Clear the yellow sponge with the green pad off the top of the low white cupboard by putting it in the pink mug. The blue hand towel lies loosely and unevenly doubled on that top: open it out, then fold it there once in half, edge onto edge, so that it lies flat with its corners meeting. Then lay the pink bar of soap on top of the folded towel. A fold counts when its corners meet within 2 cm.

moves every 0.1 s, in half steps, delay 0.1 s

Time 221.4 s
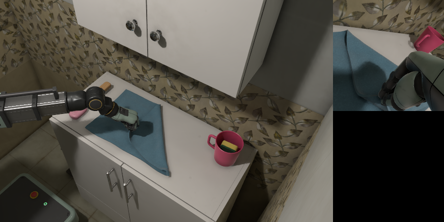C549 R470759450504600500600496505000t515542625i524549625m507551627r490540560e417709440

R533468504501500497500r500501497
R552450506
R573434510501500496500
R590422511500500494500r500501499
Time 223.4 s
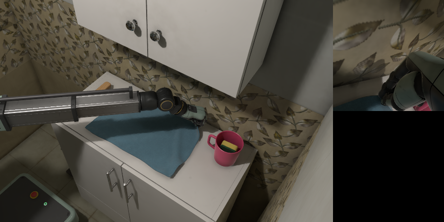C549 R544761457520598501598480507000t515542624i524549625m507551627r490543555e482714446

R528538503
R518526503
R513514502t501510497i499497499m499494497r500500501
R511506501t500506498i499499499m499496497r500499505
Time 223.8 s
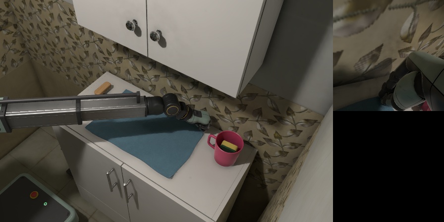C549 R549768457520598501598480507000t515542624i524549625m507551627r490543555e488721447

R509500501t500498500i501505501m500502499r500497507
R509496501t500493500i501510502m500507499r500499506
R507494502t500488500i501511501m500512499r500499506
Rt500488500i499510500m500512499
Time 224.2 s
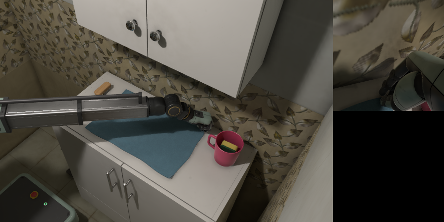C549 R551768457520598501598480507002t515539624i525556627m506555625r490541562e489722447

Rt500493500i499505499m500506500r500499503
Rt500498500
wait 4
R498496501
hold
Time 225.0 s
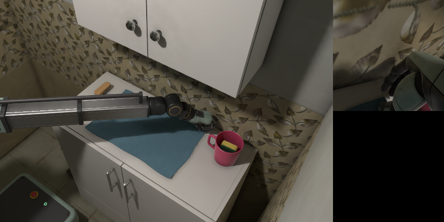C549 R551768457520598501598480507018t515530624i524563626m506563625r490540566e490722447

hold
hold
R496488501
R492474501499498498500t500499500i500501500m500501500
R481458493499494498500t500496500i500504500m500503500
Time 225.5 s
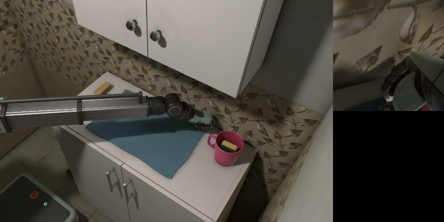C549 R551767457520598501598480507018t515530624i524563626m506563625r490540566e490721447

R469450487498486501500t500499500i500501500m500501500
R453456473498476501500t500497500i500504500m500503500
R440466463496466501500t500499500i500501500m500501500
R430478453496458501500t500496500i500504500m500504500
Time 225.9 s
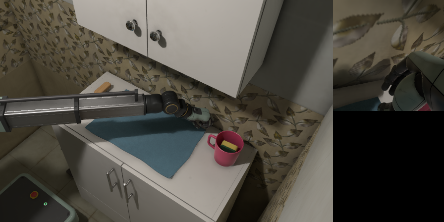C549 R547761456520598502597480513022t515528624i524565626m506565625r490540566e486715444

R427484450496454501500t500499500i500500499m500501500
R434490446496452501500t500496500i500503500m500504500
R439492442496450501500
R452496436496450501500m500502500
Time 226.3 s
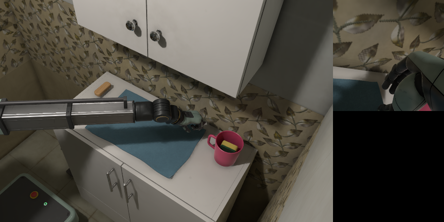C549 R536757448519598504591481536027t515526624i524568625m506568625r490540566e477712430

R461498431496450501500t500499500
R468500428494450502500
R472500425495450504500
R472500425495450504500
